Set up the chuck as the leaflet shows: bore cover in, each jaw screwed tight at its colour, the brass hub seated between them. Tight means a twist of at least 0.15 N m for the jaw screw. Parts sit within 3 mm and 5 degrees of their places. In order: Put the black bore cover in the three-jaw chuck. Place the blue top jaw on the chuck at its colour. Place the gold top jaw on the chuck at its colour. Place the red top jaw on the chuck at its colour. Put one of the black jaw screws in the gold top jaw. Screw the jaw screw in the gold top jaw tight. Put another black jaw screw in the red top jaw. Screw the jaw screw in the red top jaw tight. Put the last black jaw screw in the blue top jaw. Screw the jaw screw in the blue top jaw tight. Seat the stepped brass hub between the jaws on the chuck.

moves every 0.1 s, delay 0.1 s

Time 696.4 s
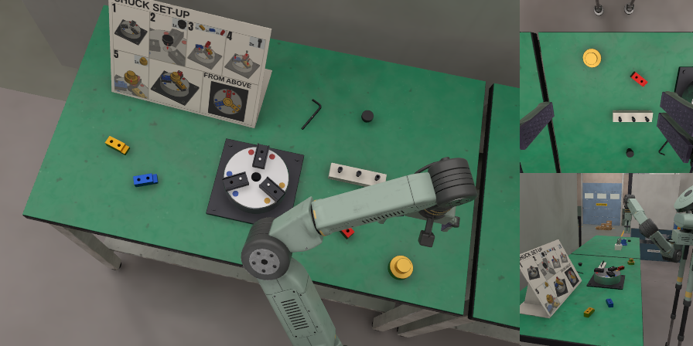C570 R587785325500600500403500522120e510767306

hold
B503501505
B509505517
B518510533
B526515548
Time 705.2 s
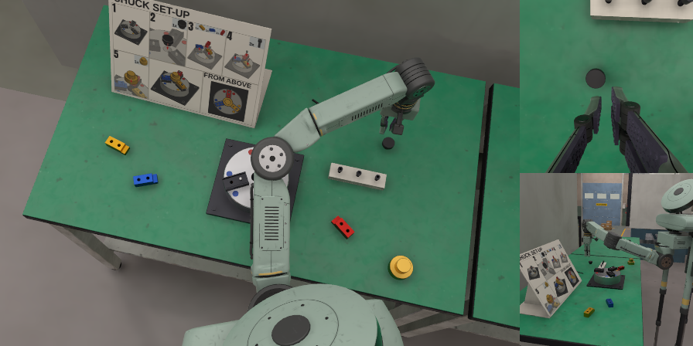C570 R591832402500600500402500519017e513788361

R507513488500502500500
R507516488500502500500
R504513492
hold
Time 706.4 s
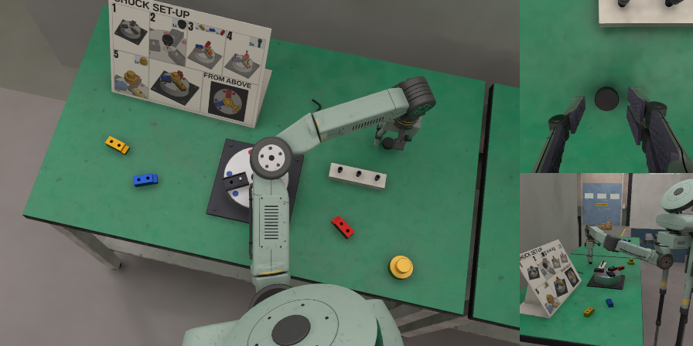C570 R595842397500600500403500523054e512791362

hold
hold
R500500500499500500460
R500500500499500500460
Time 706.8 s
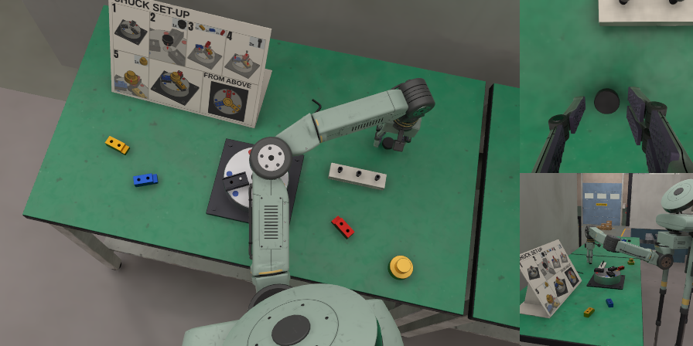C570 R595844397500600500403500523054e512792362

R500500500500500500460
R500500500500500500460
R500500500500500500462
hold
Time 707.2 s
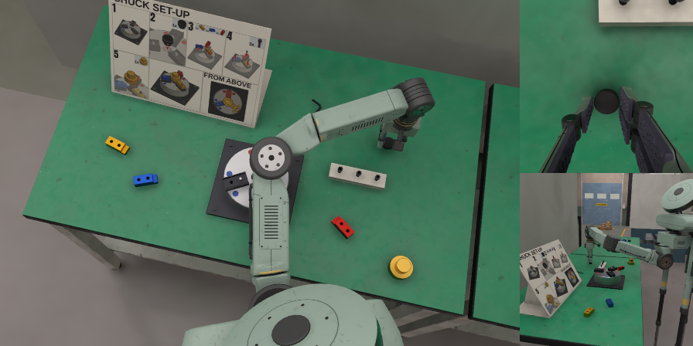C570 R595844397500600500403500523032e512792362

hold
hold
R500498500
R500490500
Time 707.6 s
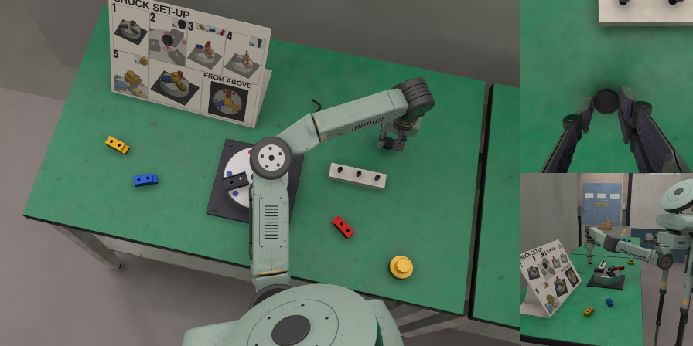C570 R595844397500600500403500523031e512792362

R500479500
R500470500
R500468500
R500479500
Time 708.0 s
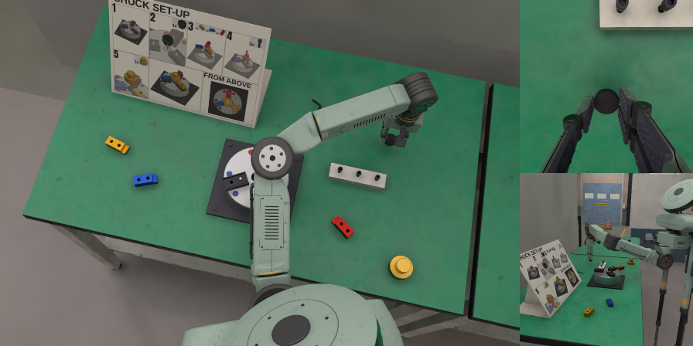C570 R595836397500600500403500523031e513789361

hold
hold
hold
R483496494
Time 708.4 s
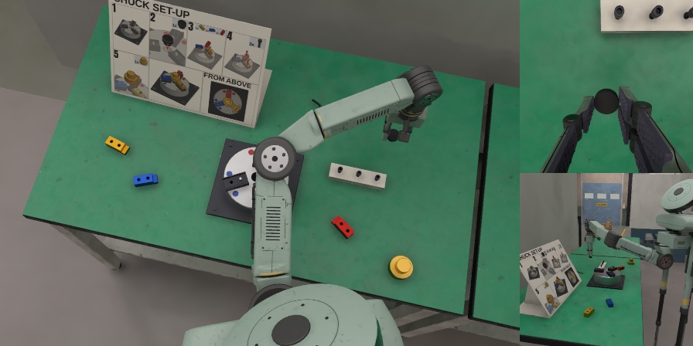C570 R595831397500600500403500523031e514786360

R464493488
R449490484
R443489482
R440488481499500500500
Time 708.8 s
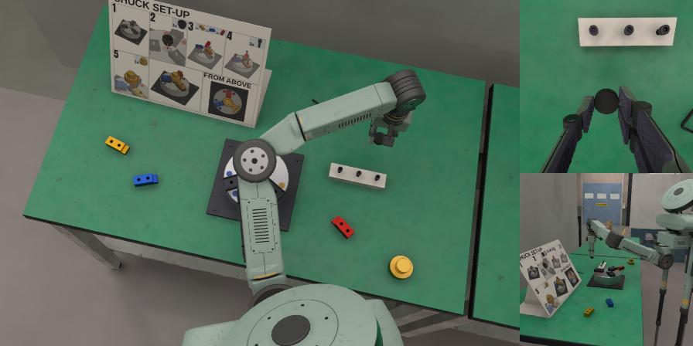C570 R582828393500600501403500523031e500784358

R439488481e443493475
R438488481
R438488480
R440490480
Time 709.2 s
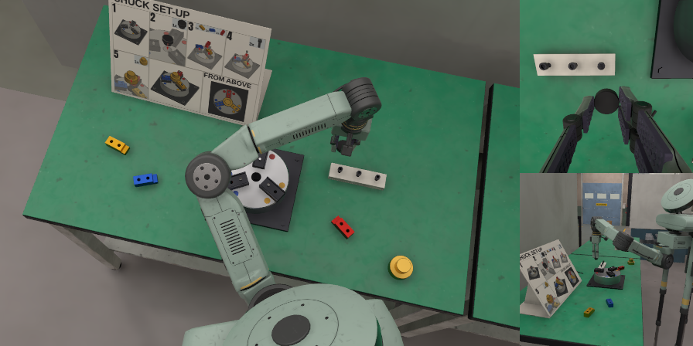C570 R557823385501600501403501523031e476782348

R438492480
R439494480
R438497480
R439499481e461511457
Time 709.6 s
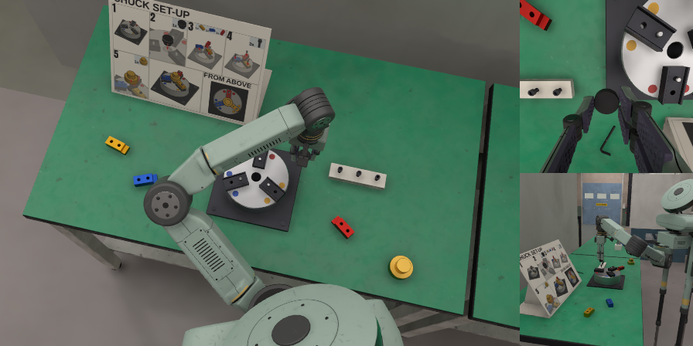C570 R531820376501600501403501523031e455785333

R441502481e465500448
R455512485e474501457
R471520490500501501500e482509473
R487516496e491509489
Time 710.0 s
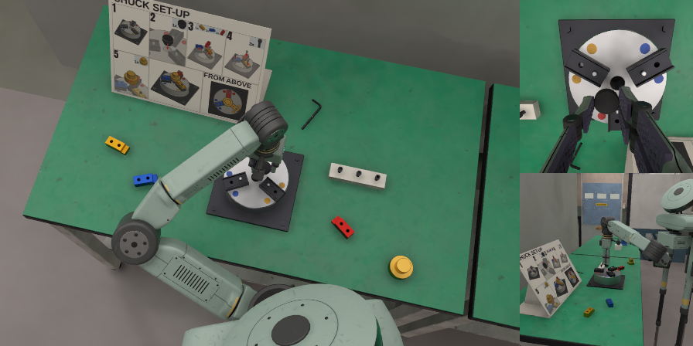C570 R508821369501600500403501523031e441787314

R495506499
hold
R500500500
hold
R501502500
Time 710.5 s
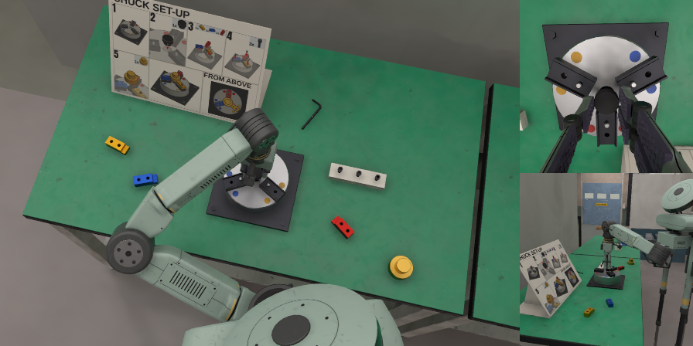C570 R504826368500600500403500524031e438790311

R501504501
R500506501
R500506500
R500505500
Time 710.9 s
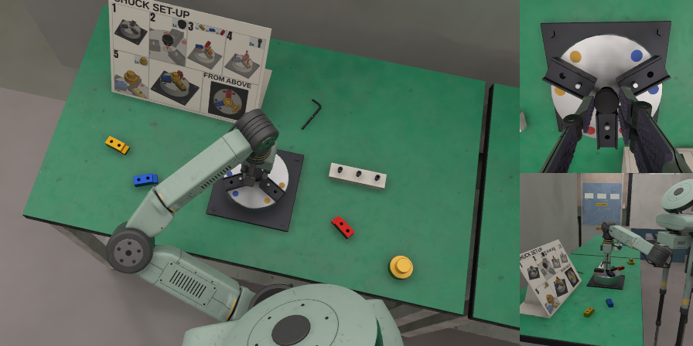C570 R505828368500600500403500524031e438790312

R500504500
R500503500
hold
hold
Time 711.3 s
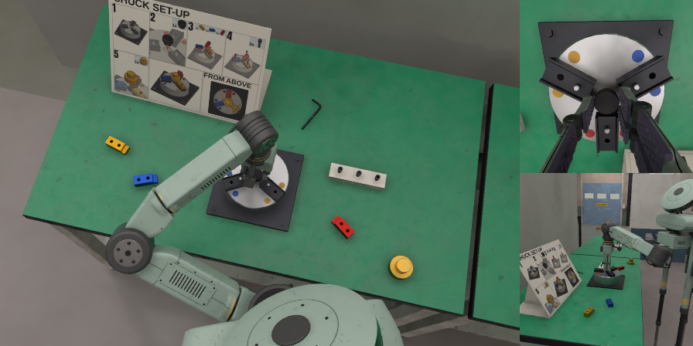C570 R505829368500600500403500524031e438791312

R500500500499500500515
R500500500500500500508
hold
hold
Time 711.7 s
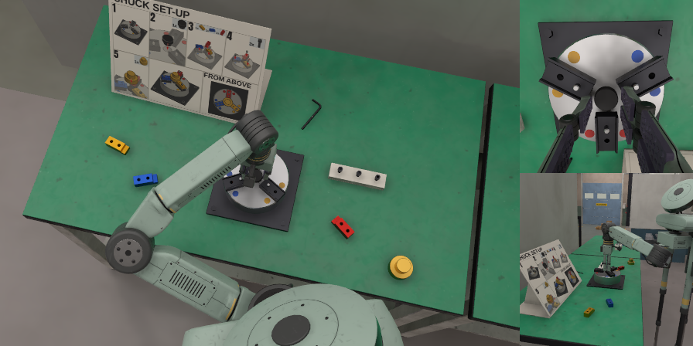C570 R504829368500600500403500524039e438791312

R500498500500500500497
R500493500
R501491500500500500486
R501494500
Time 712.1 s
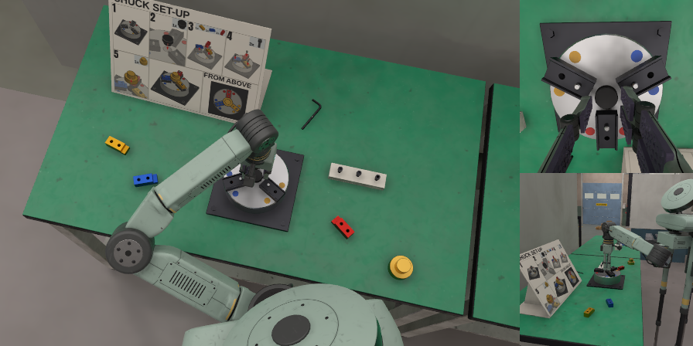C570 R504827368500600500403500524035e438791312

R501499500500500500476
R500502500
R500504500500500500482
R500506500
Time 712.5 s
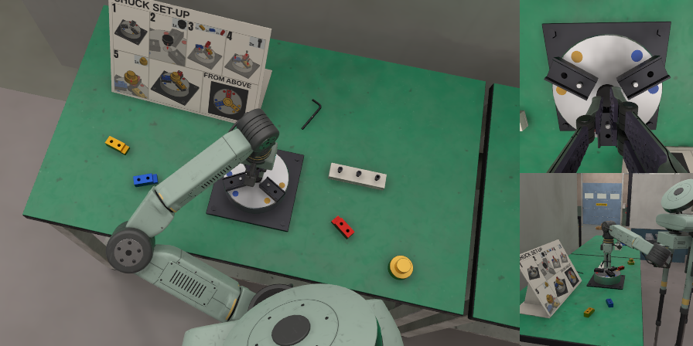C570 R505827368500600500403500524004e438790312

R500508500
R500509500
R500508500
R500506500
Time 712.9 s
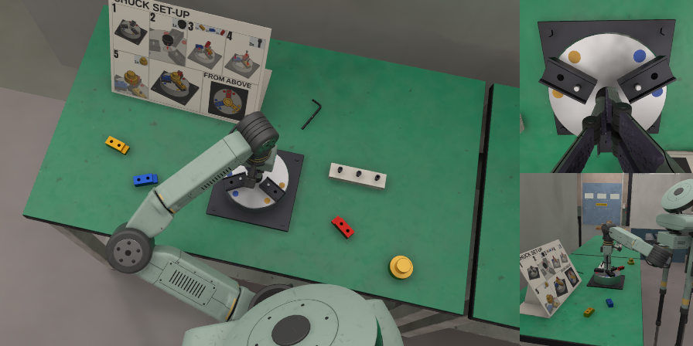C570 R505830368500600500403500524000e438792312

R500504500
hold
hold
R500493500
R499482500500499500500
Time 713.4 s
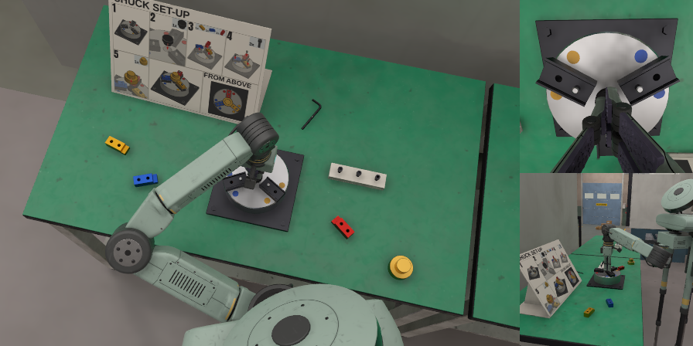C570 R505831368500600500403500524000e438793312

R494472500500495500500
R485469500500488500511e502482488
R464479501499472500500e495484472
R447493501500458500520e490489460
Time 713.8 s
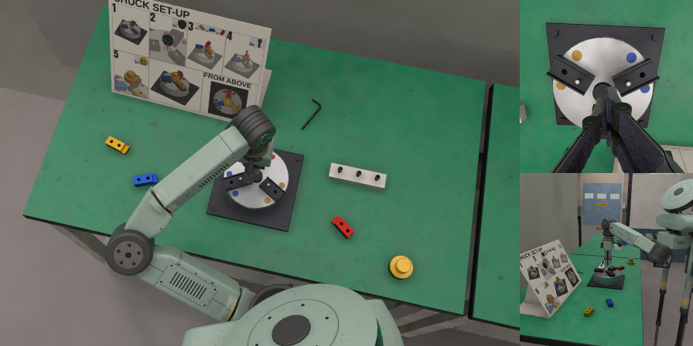C570 R502821368500600500401500515000e439787309

R438501501500451500500e490493457
R437504501500450500521e493494461
R438507502500450500500e496494466
R438512502500451500512e497496471
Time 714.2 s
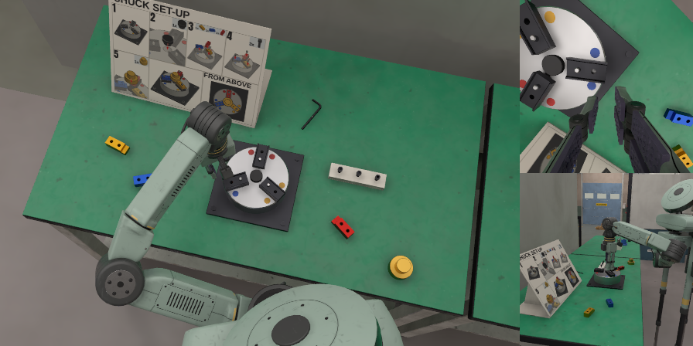C570 R477820368501600500414500450025e435784293

R439517501500452501500
R442520501500453501513
R443523501500455501500
R446525502500459501507
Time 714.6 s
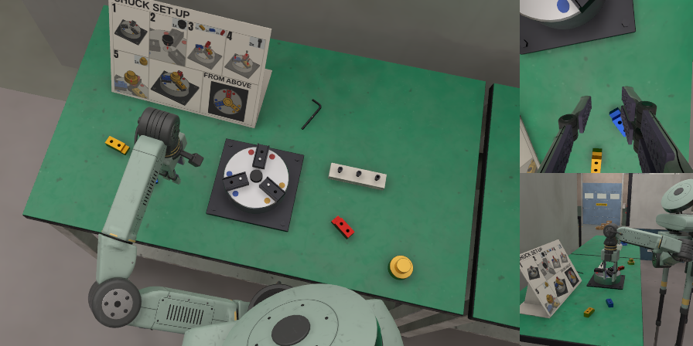C570 R451826369501600500469500405041e434783282

R456526502500469501500
R468526501500479501500
R483517501500490501500
hold
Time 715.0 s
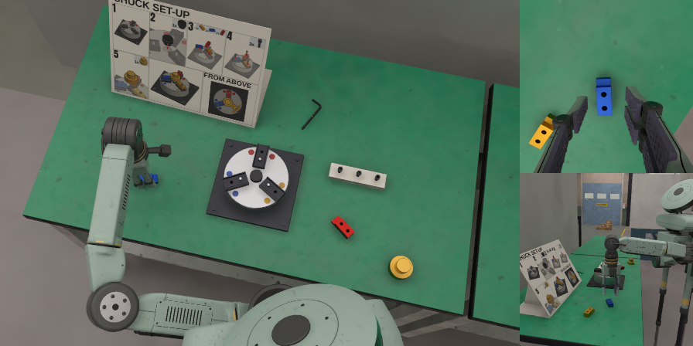C570 R432837369501600500517499401048e432786280

hold
R501500500
R500501500
R499506500
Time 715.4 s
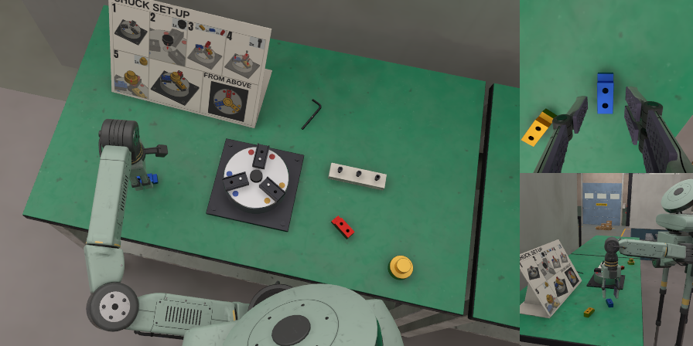C570 R431839369500600500519499402048e432787280

R499512501501501500500
R500515501
R500515500
R500512500
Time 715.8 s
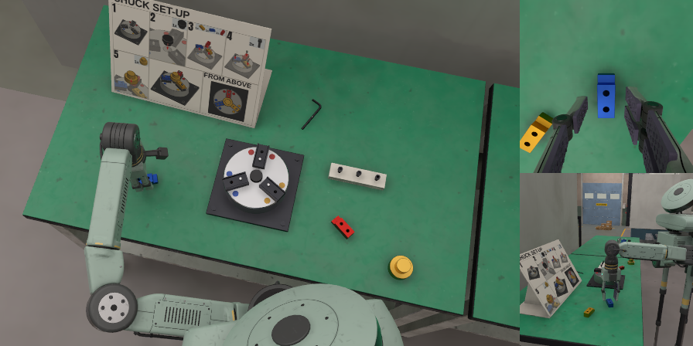C570 R430843370500600500518500402048e431789279

R500508500
hold
R500501500
R500500500500500500460
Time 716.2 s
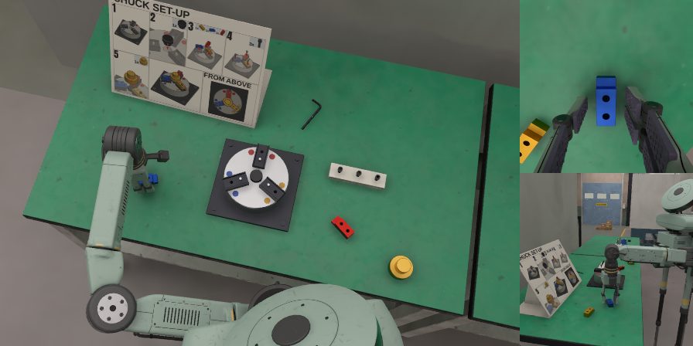C570 R430846370500600500518500402048e431791279

R500500500500500500460
R500500500500500500460
R500500500500500500460
R500500500500500500462
